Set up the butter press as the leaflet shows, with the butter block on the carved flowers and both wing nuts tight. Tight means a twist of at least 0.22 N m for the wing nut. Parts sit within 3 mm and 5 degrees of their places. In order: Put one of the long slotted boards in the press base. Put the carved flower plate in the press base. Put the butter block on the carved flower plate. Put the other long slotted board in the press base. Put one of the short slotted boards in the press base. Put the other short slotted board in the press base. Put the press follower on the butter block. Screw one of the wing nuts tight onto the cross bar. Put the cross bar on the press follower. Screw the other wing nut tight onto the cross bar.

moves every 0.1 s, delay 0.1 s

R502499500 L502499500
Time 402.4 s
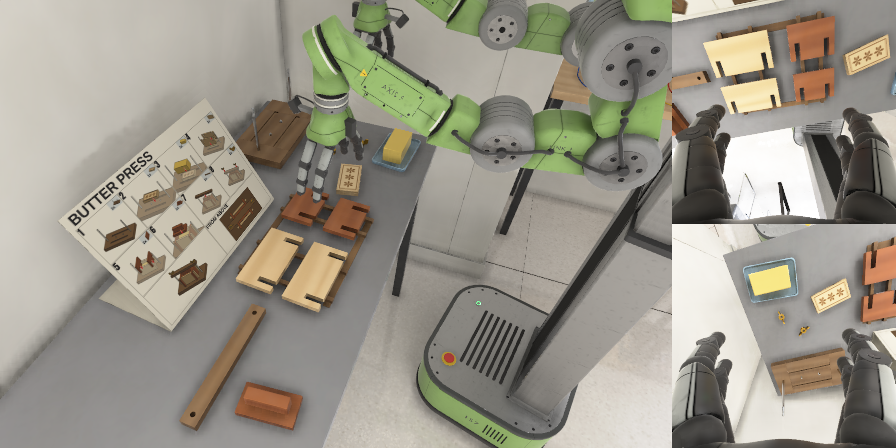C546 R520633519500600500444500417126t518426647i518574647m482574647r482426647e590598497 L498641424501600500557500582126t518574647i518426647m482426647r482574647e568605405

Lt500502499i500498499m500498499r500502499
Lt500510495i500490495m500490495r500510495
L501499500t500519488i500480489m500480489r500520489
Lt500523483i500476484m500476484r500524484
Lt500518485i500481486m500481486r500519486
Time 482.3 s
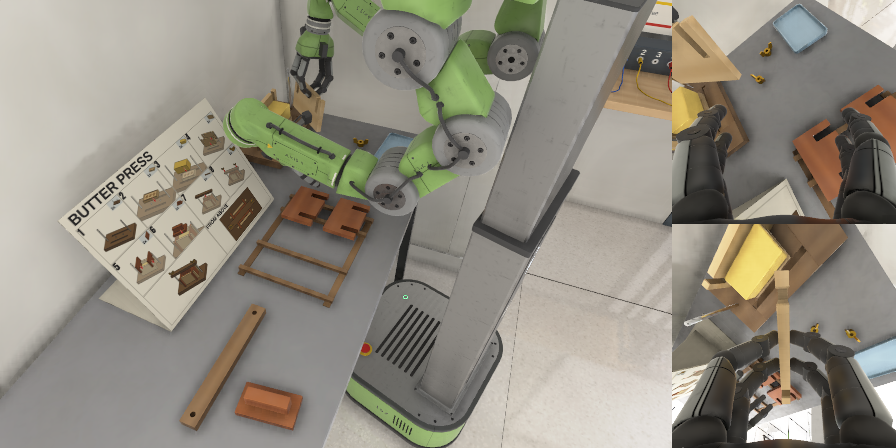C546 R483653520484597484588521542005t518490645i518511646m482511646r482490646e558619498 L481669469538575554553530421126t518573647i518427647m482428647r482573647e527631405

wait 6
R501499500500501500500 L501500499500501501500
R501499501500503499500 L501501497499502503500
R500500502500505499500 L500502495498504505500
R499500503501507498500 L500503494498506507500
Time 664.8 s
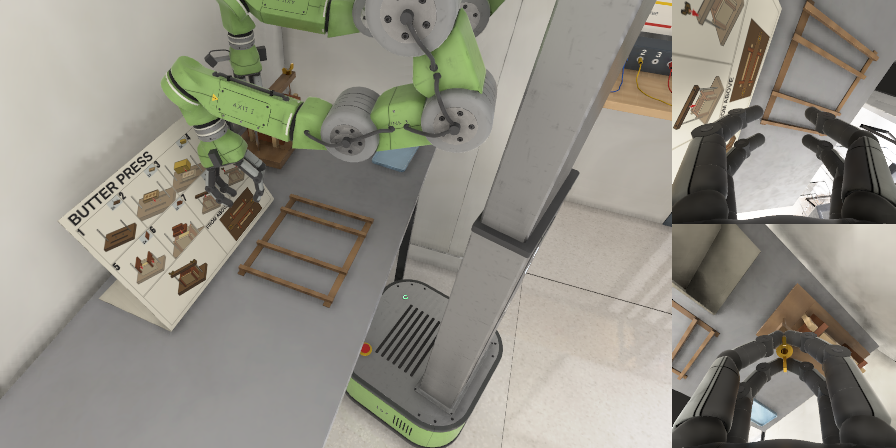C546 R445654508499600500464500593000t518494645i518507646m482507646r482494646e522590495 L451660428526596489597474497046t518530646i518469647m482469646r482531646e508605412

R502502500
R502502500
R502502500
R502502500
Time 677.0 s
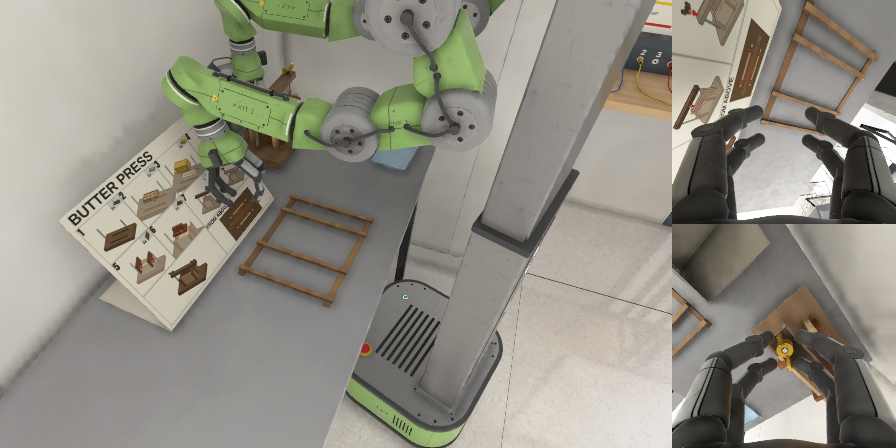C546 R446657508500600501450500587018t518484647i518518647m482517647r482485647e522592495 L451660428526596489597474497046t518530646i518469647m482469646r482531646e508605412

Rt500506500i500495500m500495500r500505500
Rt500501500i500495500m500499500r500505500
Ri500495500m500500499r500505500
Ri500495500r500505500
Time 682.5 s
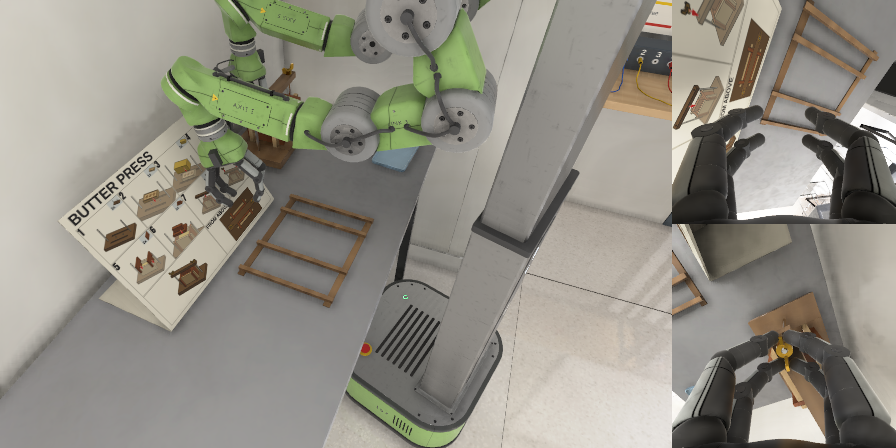C546 R446658509500600500428500569004t518487646i518507646m482514646r482494646e521605495 L451660428526596489597474497046t518530646i518469647m482469646r482531646e508605412

Rt500483500i500520500m500517501r500476500
Ri500517500r500481501
Rt500494500m500507500
Rm500501500
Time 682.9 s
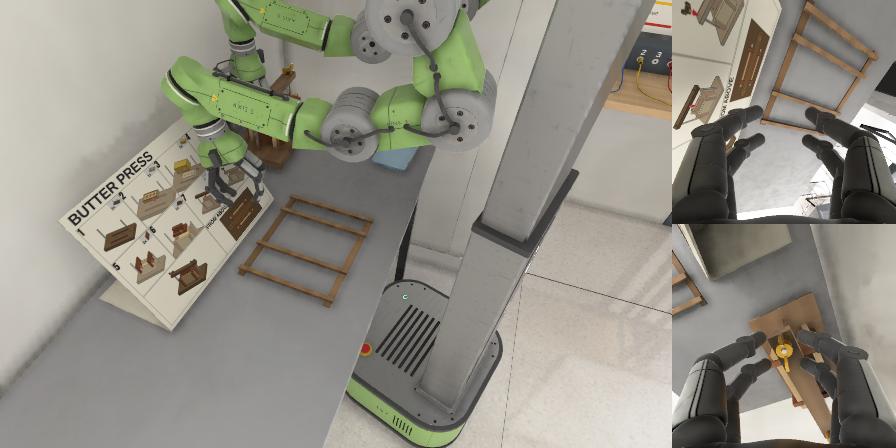C546 R446658509500600500428500569040t518471646i518527646m482530647r482472646e521605495 L451660428526596489597474497046t518530646i518469647m482469646r482531646e508605412

R501499500500499500500m500499500
R501499501500492500500
R501498501500483500500
R502499500500468500500
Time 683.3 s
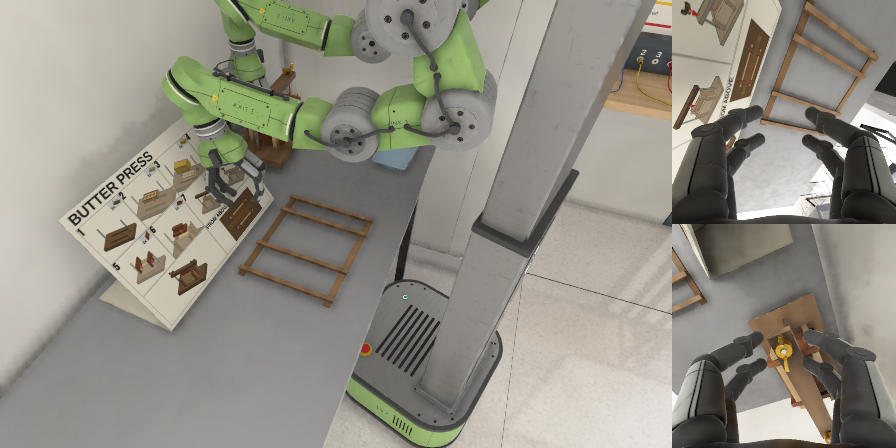C546 R445658509500600500423500563044t518470646i518530646m482530646r482471646e521604495 L451660428526596489597474497046t518530646i518469647m482469646r482531646e508605412

R502499500500454500500
R502499500499447500500
R501499500499447500500
R501499500500447500500
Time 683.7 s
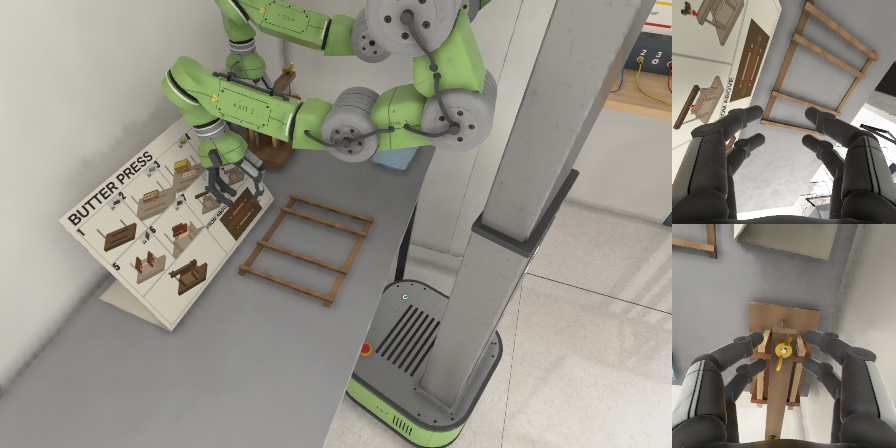C546 R445658509500600499400500502044t518470646i518530646m482530646r482470646e521604495 L451660428526596489597474497046t518530646i518469647m482469646r482531646e508605412

R502499500500447500500
R502499500500447500500
R502499500500447500500
R501499500500446500500
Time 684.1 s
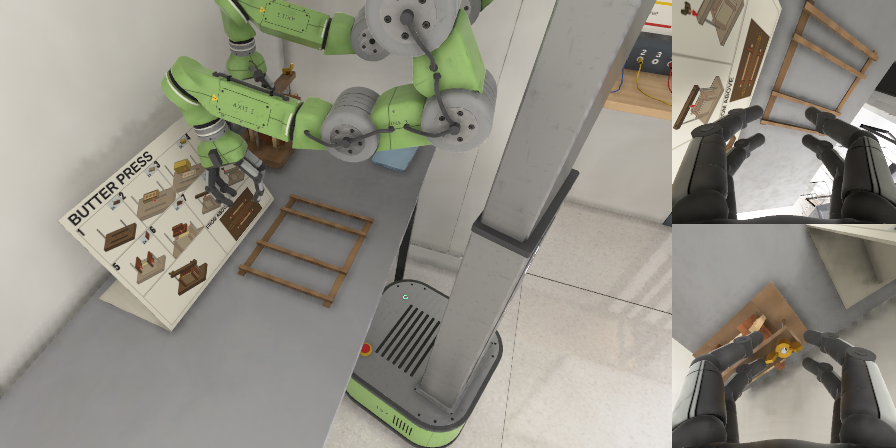C546 R445658508501600500427500431044t518470646i518530646m482530646r482470646e521603495 L451660428526596489597474497046t518530646i518469647m482469646r482531646e508605412

R501499500500447500500
R502499500500447500500
R502499500500447500500
R502500500500447500500
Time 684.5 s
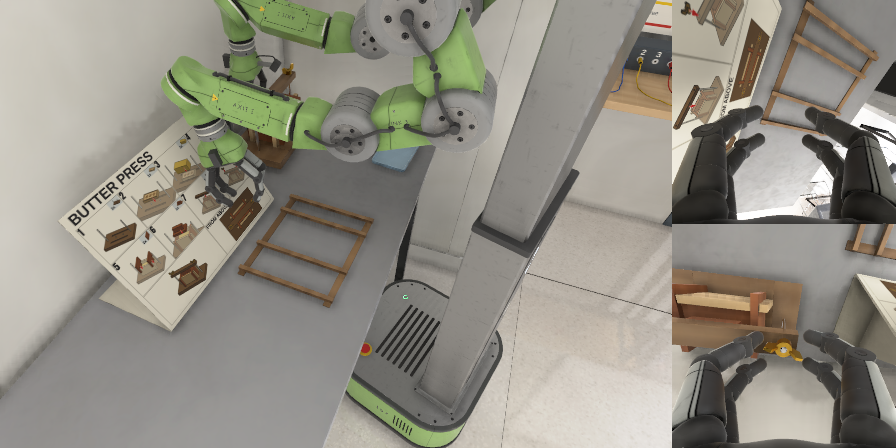C546 R445658508501600500497500400044t518470646i518530646m482530646r482470646e521602495 L451660428526596489597474497046t518530646i518469647m482469646r482531646e508605412

R501499500500447500500
R502500500500447500500
R502499500500446500500
R502499501500446500500
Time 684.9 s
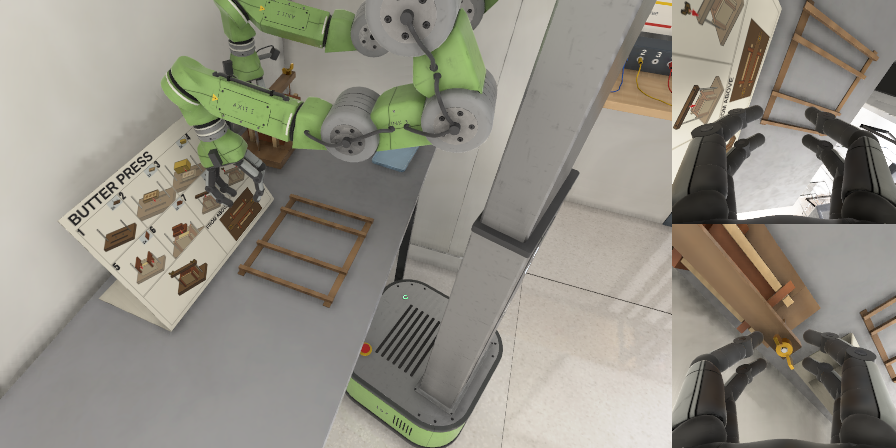C546 R445658507501600500568500427044t518470646i518530646m482530646r482470646e522600495 L451660428526596489597474497046t518530646i518469647m482469646r482531646e508605412

R502498501499447500500
R502499500499447500500
R501499500500447500500
R501499500500446500500
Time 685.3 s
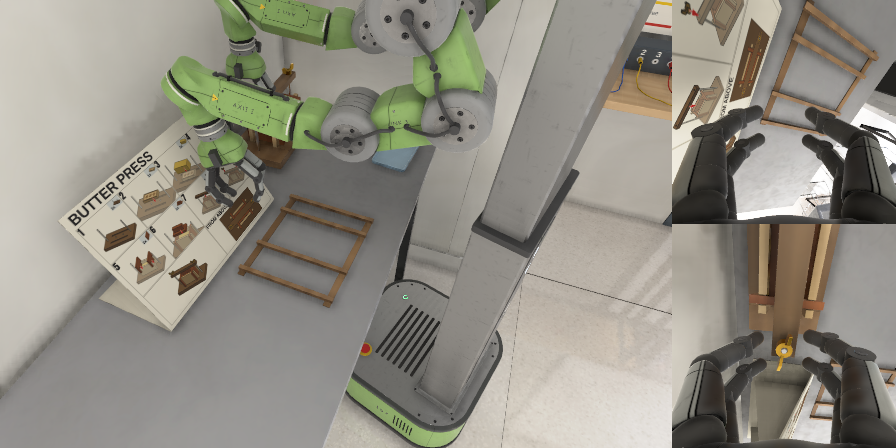C546 R446658507501600500600499497044t518470646i518530646m482530646r482470646e521598495 L451660428526596489597474497046t518530646i518469647m482469646r482531646e508605412

R501499500500447501500
R502499500500447501500
R502499501500447500500
R502499501500447500500
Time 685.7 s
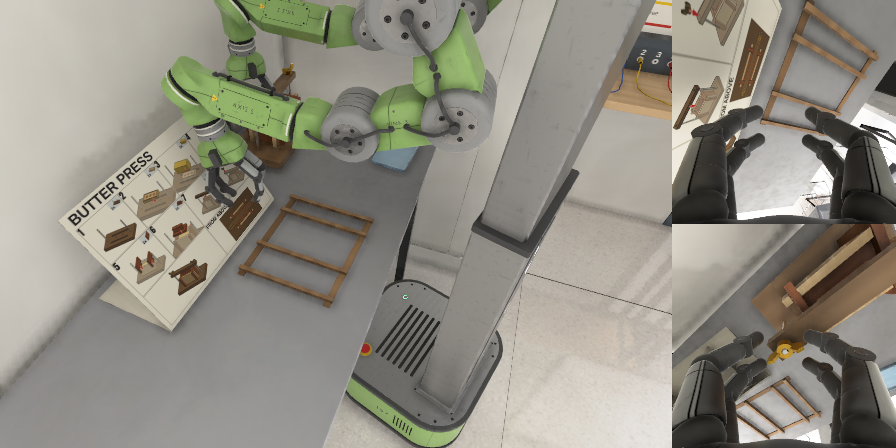C546 R446658508500600501573500568044t518470646i518530646m482530646r482470646e522596495 L451660428526596489597474497046t518530646i518469647m482469646r482531646e508605412

R502499500500447500500
R502500499500447500500
R502499500500446500500
R502499501500446500500
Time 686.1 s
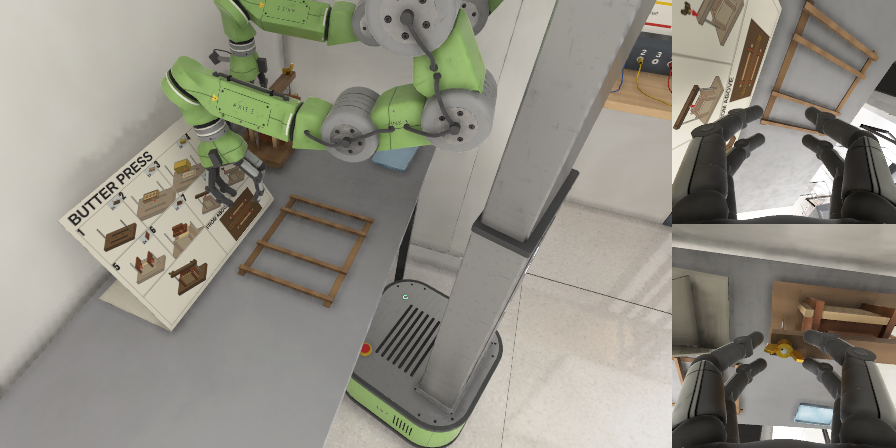C546 R446658508500600501503499600044t518470646i518530646m482530646r482470646e522594495 L451660428526596489597474497046t518530646i518469647m482469646r482531646e508605412

R502499500499450500500
R501499500499469500500e498490501
R501499500500489500500
hold
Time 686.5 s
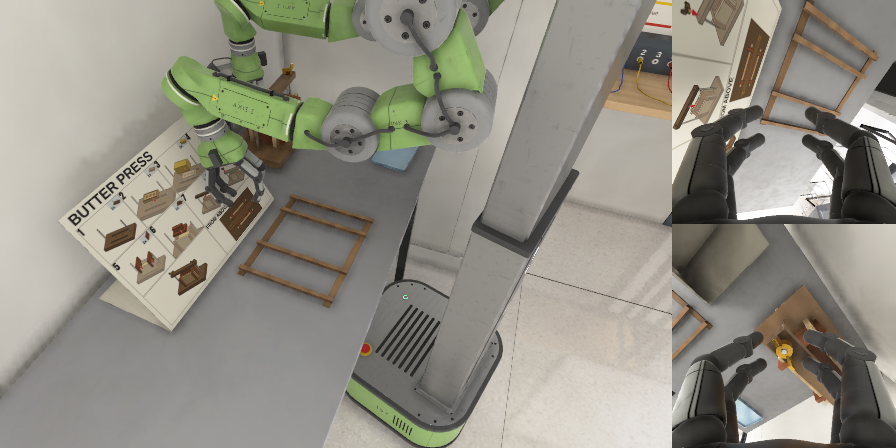C546 R446658509500600500448500586044t518470646i518530646m482530646r482470646e521591495 L452660428526596489596474497046t518530646i518469647m482469646r482531646e508604412

hold
Rt500502500i500498500m500497500r500502500
Rt500505500i500496500m500495500r500505500
Ri500496500
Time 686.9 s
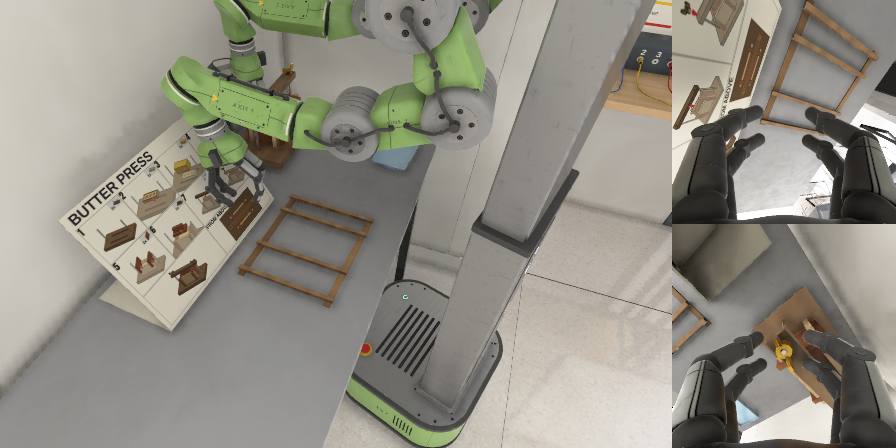C546 R446658508500600500448500586040t518472646i518528646m482528646r482472646e521591495 L451660428526596489597474497046t518530646i518469647m482469646r482531646e508605412

Rt500505500i500496500m500495500r500505500
Rt500504500i500496500m500495500r500504500
Rt500504500i500496500m500495500r500504500
Rt500504500i500496500m500495500r500504500
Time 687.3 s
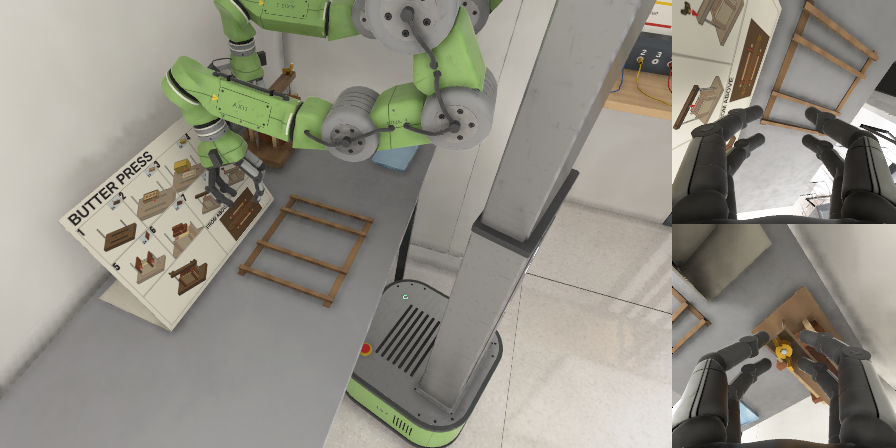C546 R446658508500600500448500586029t518478646i518523646m482522646r482478646e521591495 L451660428526596489597474497046t518530646i518469647m482469646r482531646e508605412

Rt500504500i500496500m500495500r500504500
Rt500504500i500496500m500495500r500504500
Rt500504500i500496500m500495500r500504500
Rt501500500i500496500m500501500r500504500
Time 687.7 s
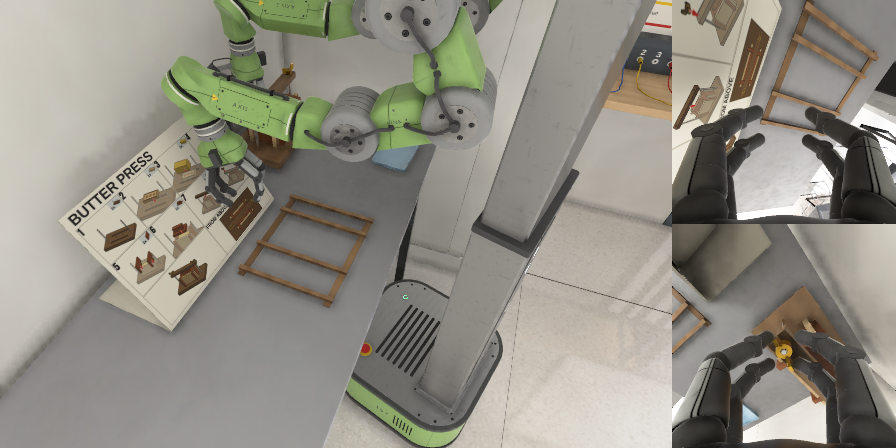C546 R446658508500600500448500586021t518482647i518519646m482518647r482482646e521591495 L451660428526596489597474497046t518530646i518469647m482469646r482531646e508605412

Rt500499500i500496500m500501500r500504500
Ri500496500r500504500
Ri500496500r500504500
Ri500496500r500504500
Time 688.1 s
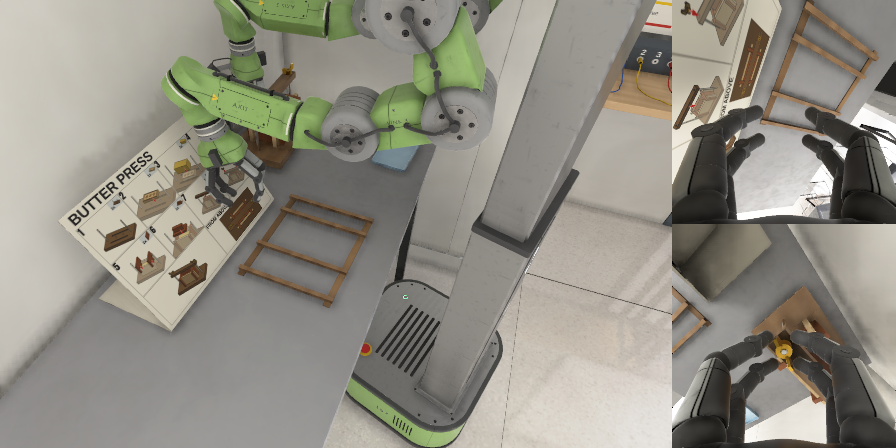C546 R446658508500600500448500586017t518481647i518514646m482518647r482487646e521591495 L451660428526596489597474497046t518530646i518469647m482469646r482531646e508605412

Ri500496500r500504500
Ri500496500r500505500
Ri500496500r500505500
Ri500496500r500505500
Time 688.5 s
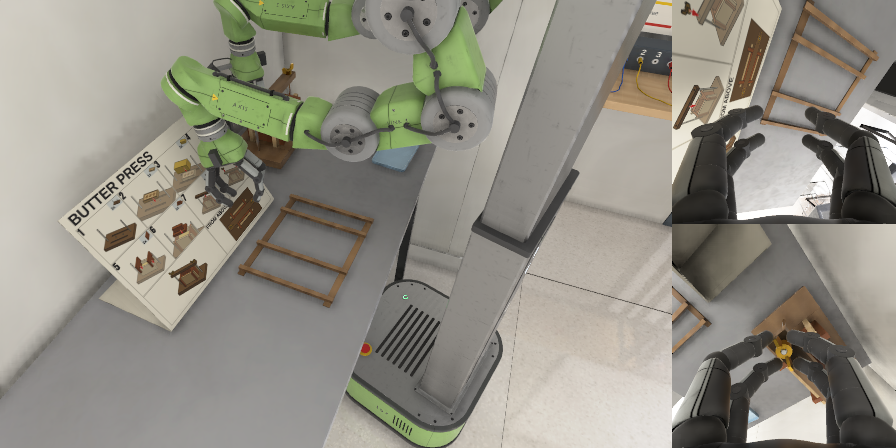C546 R446658508500600500448500586013t518481647i518510646m482518647r482492647e521591495 L451660428526596489597474497046t518530646i518469647m482469646r482531646e508605412

Ri500496500r500504500
Ri500496500
Rt500512496i500485493m500482493r500516492
Rt500502500i500499500m500497500r500501500
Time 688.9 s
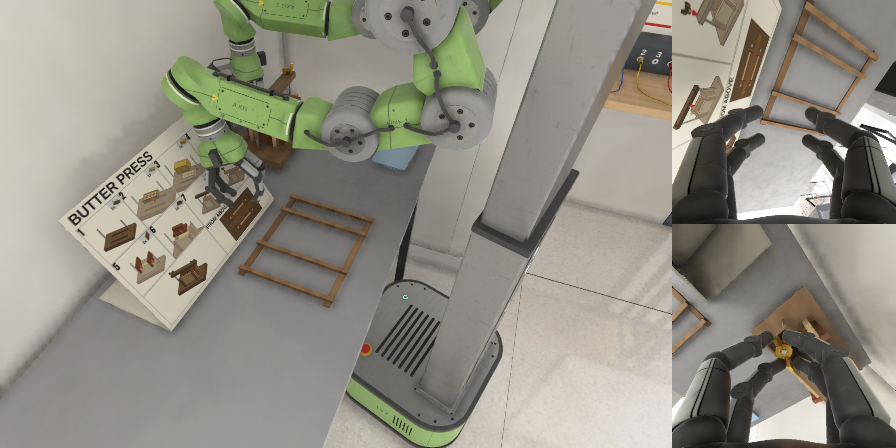C546 R446658508500600500448500586004t518483646i518503645m482516646r482498645e521591495 L451660428526596489597474497046t518530646i518469647m482469646r482531646e508605412

Rt500503499i500497499m500495499r500503499
Rt500514494i500482490m500478490r500520488
Rt500526486i500467475m500463477r500535473
R502499501500501500500t500529483i500463469m500458471r500539467
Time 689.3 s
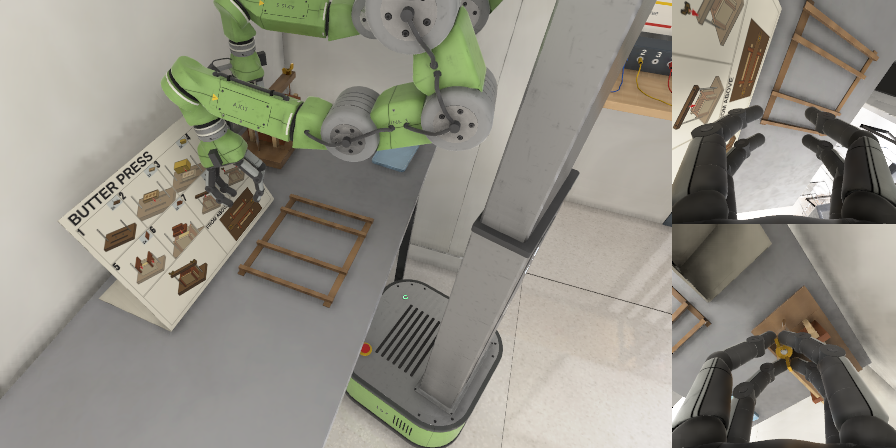C546 R446658508500600500448500586000t518486645i518501644m482514646r482499645e521591495 L451660428526596489597474497046t518530646i518469647m482469646r482531646e508605412

R502499501500508501500
R502500500500517501500t501524486i500465471r500539467
R502500500500533500500
R502500500500547500500
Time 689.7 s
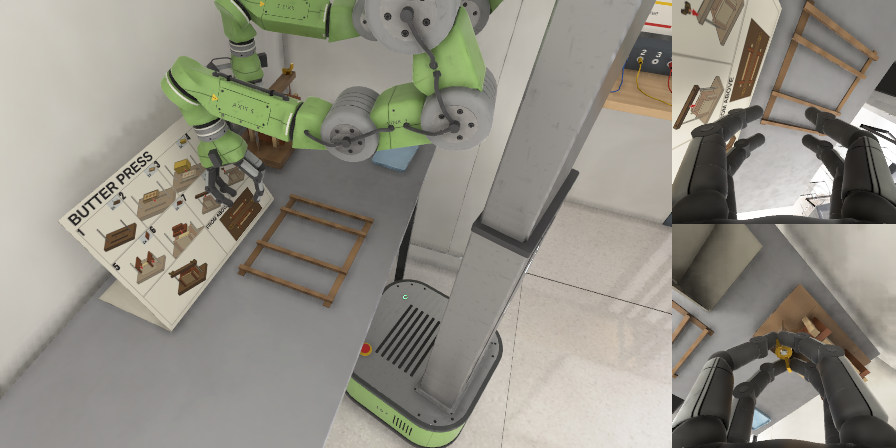C546 R446658508500600500472500596000t518489644i518500644m482513645r482499645e522592495 L452660428526596489597474497046t518530646i518469647m482469646r482531646e508605412

R501500500500554500500m500460473
R501500500500556500500
R501500500500556500500
R501500500500556500500
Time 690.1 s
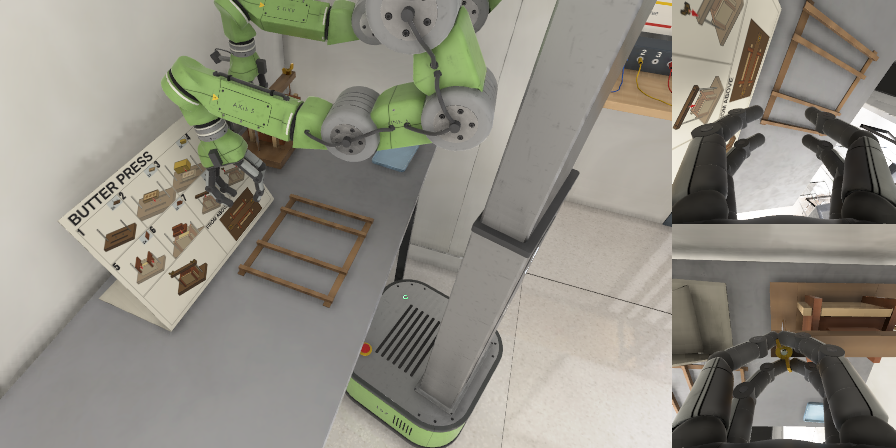C546 R446658508500600500550500586000t518488644i518500644m482513645r482499645e521595495 L452660428526596489597474497046t518530646i518469647m482469646r482531646e508605412

R501500500500555500500
R502500500500555500500
R502500500500556500500
R501500500500556500500
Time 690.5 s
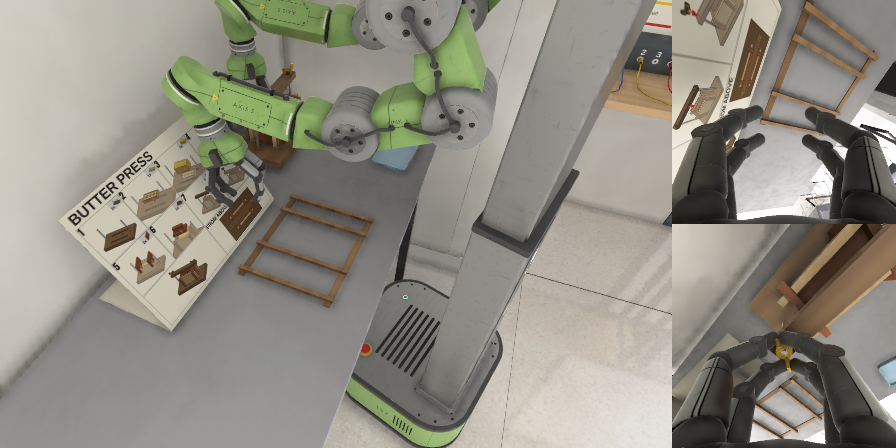C546 R446658508500600500597500523000t518488644i518501644m482513645r482499645e522598495 L451660428526596489597474497046t518530646i518469647m482469646r482531646e508605412

R501499500500556500500
R501499500500556500500
R501499500500556500500
R501499500500556500500
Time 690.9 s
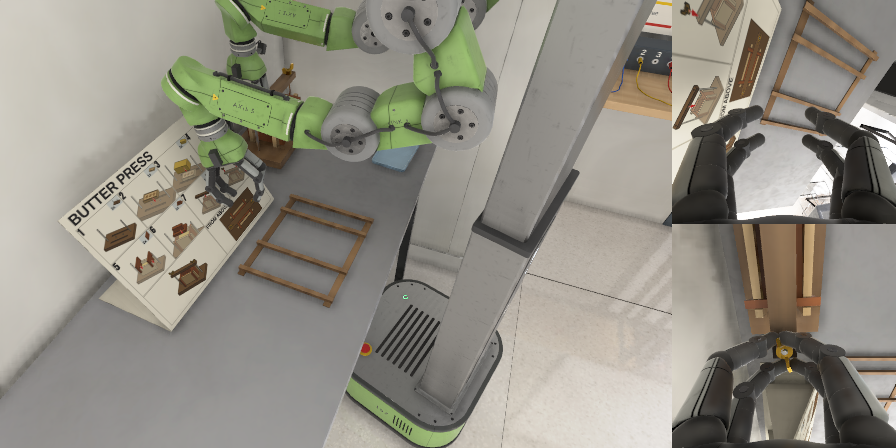C546 R445658507500600500583500445000t518488644i518501644m482513645r482499645e522600495 L452660428526596489597474497046t518530646i518469647m482469646r482531646e508605412

R501499500500556500500
R501499499500556500500
R501500499500555500500
R501500500500555500500
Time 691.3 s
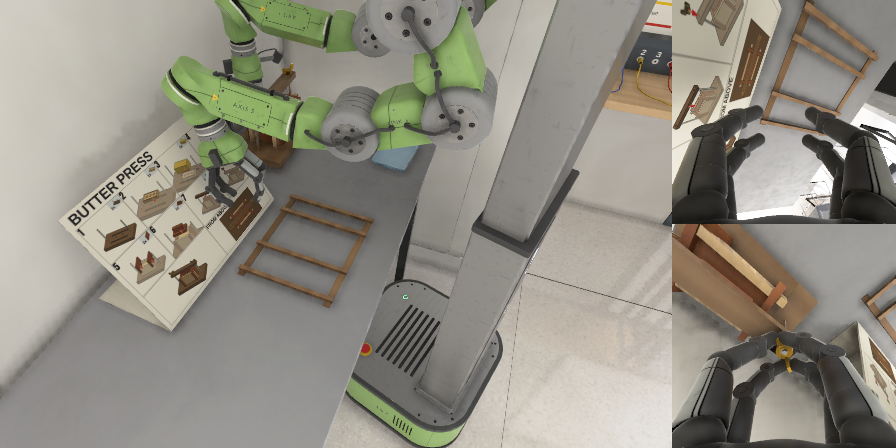C546 R445658508501600500517500401000t518488644i518501644m482513645r482499645e522601495 L452660428526596489597474497046t518530646i518469647m482469646r482531646e508605412

R500499500500555500500
R500499500500556500500
R500499500500556501500
R501500500500552501500
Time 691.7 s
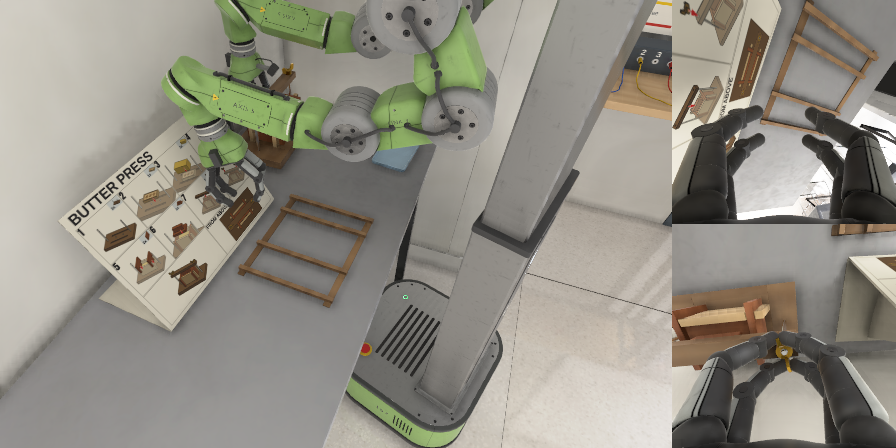C546 R445658508501600500440500420000t518488644i518501644m482513645r482499645e521602495 L452660428526596489597474497046t518530646i518469647m482469646r482531646e508605412

R501500501500533500500
hold
hold
hold
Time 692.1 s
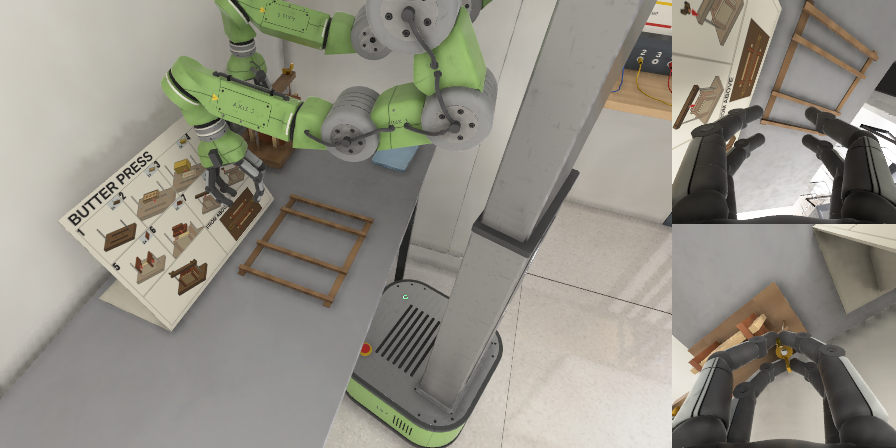C546 R445658508501600500419500441000t518488644i518501644m482513645r482499645e521603495 L451660428526596489597474497046t518530646i518469647m482469646r482531646e508605412

R501499501500519501500
R501499501500538501500
R501500501500547500500i500463469m500461473r500539466
R501499501500547500500
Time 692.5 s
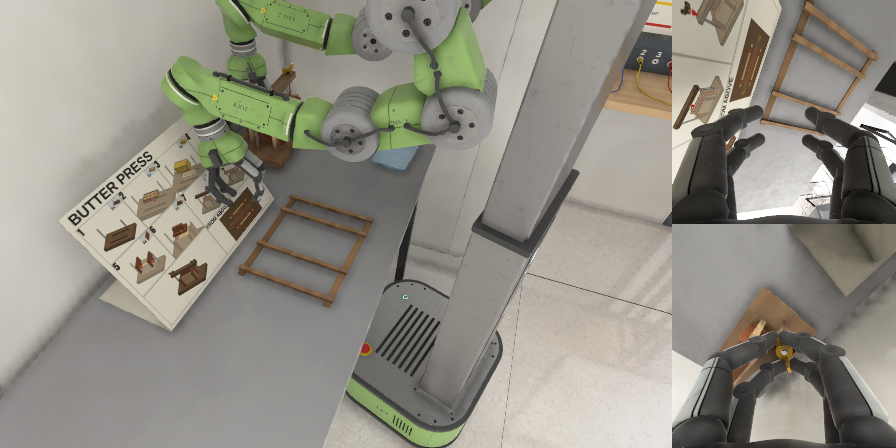C546 R445658508500600499402500481000t518488644i518501644m482513645r482499645e521603495 L451660428526596489597474497046t518530646i518469647m482469646r482531646e508605412

R501499501501548500500
R501499501501548500500
R501499501500548501500
R501499501500544501500
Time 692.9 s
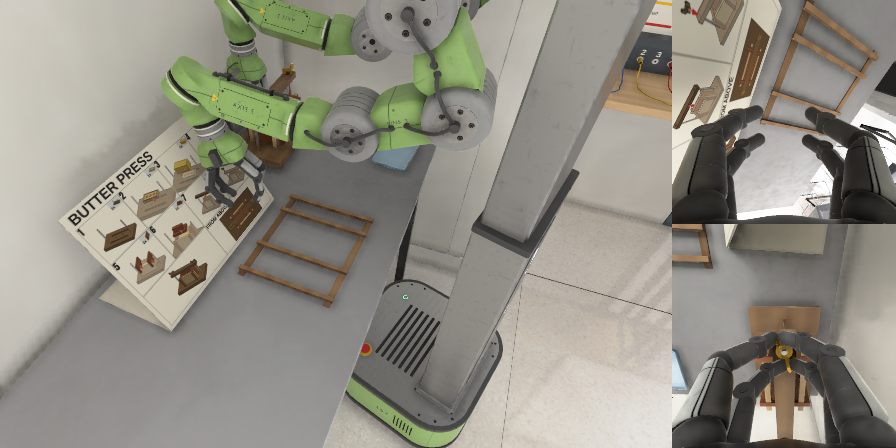C546 R445658508500600500413500549000t518488645i518501644m482513645r482499645e521604495 L451660428526596489597474497046t518530646i518469647m482469646r482531646e508605412

R501499501500528500500
hold
hold
hold
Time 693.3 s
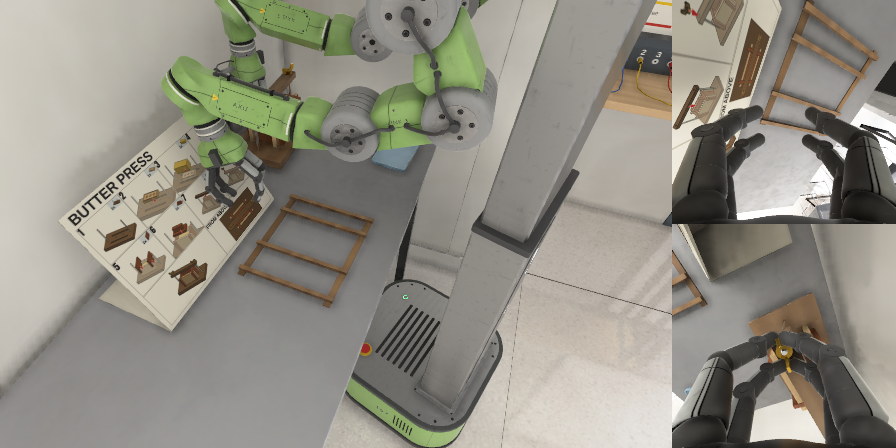C546 R446658508500600500428500569000t518487645i518501644m482513645r482499645e521604495 L451660428526596489597474497046t518530646i518469647m482469646r482531646e508605412

Rt500513494i500479487m500478489r500523486
Rt500499500i500499500m500499500r500501500
Ri500501500m500501500r500499500
Rt500499500i500501500m500501500
Rt500499499i500502499m500502499r500500499
Rt500498499r500499499
Rt501490501i500515501m500510500r500486500
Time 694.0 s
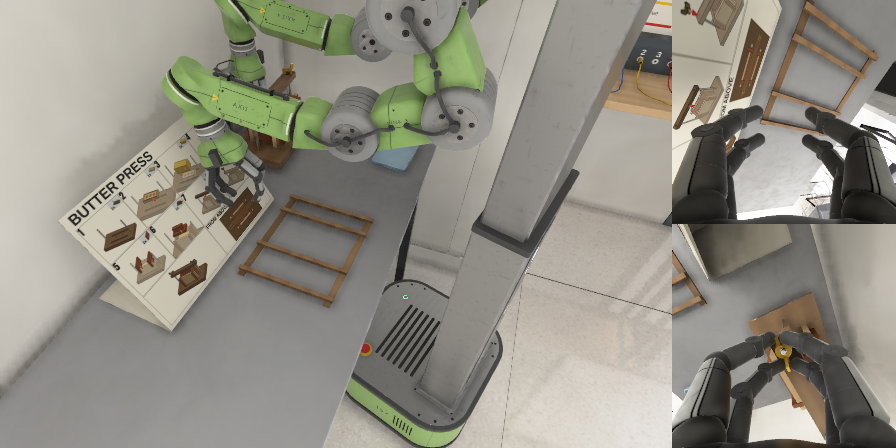C546 R446658509500600500428500569004t518484645i518504644m482515645r482495645e521604495 L451660428526596489597474497046t518530646i518469647m482469646r482531646e508605412

Rt501483501i500524502m500515501r500472500
Rt501486502i500522502r500474501
Rt500494501i500514501m500506501r500485501
Rt500501501m500502501r500496501
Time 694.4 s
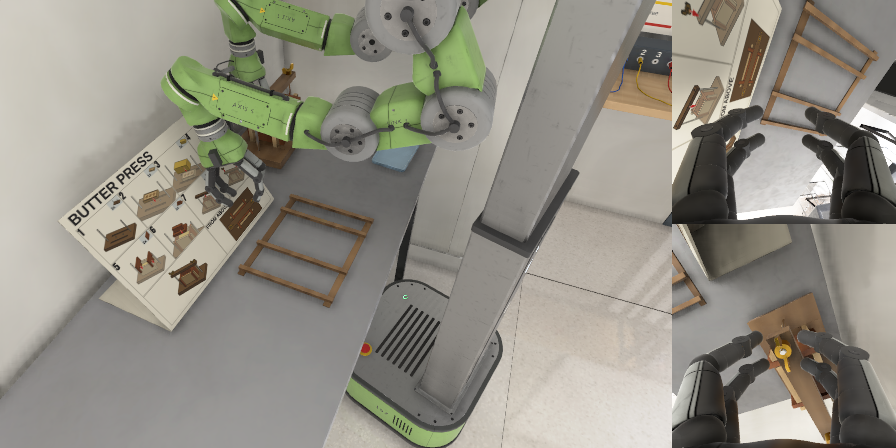C546 R445658509500600500428500569043t519468646i518526646m482529646r482470646e521604495 L451660428526596489597474497046t518530646i518469647m482469646r482531646e508605412

Ri500503500
R502499500500496500500r500501500
R502498500500489500500
R502498500500476500500
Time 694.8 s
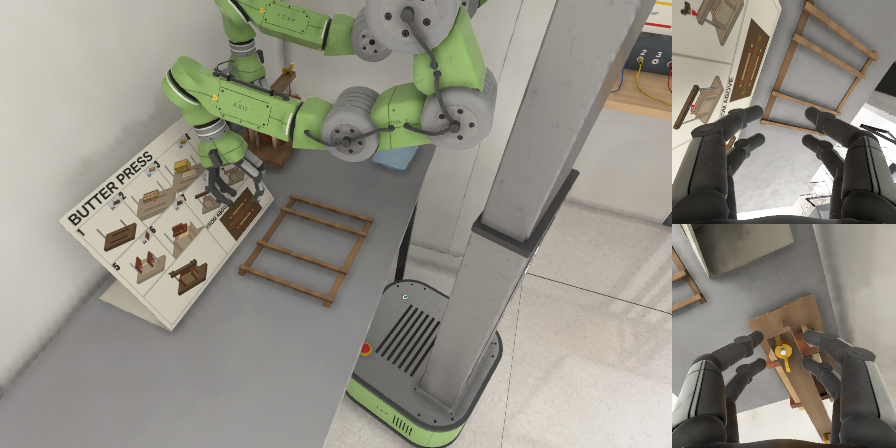C546 R445658509500600500423500564043t519470647i518529646m482529647r482470647e521604495 L451660428526596489597474497046t518530646i518469647m482469646r482531646e508605412

R501498500500461500500
R501499500500451500500
R501499500500448501500
R502499500500448500500
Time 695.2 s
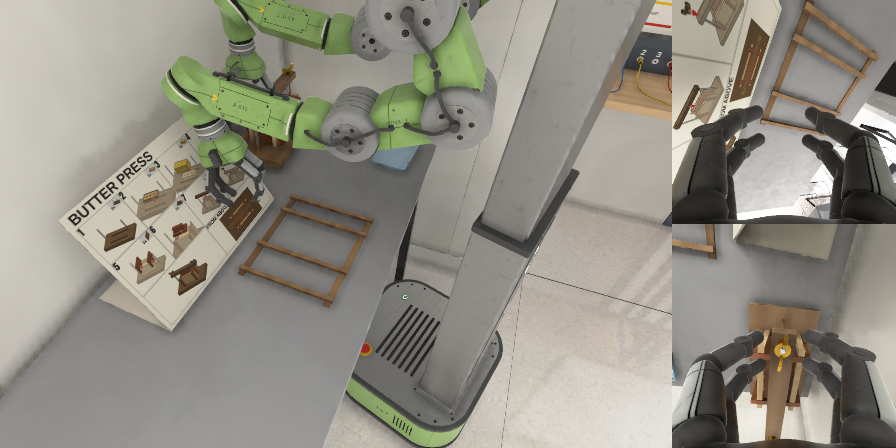C546 R445658508500600500400500503043t519470647i518529646m482529647r482470646e521603495 L451660428526596489597474497046t518530646i518469647m482469646r482531646e508605412

R502499500500448500500
R502499500500448500500
R502499501500448500500
R502499501500448500500
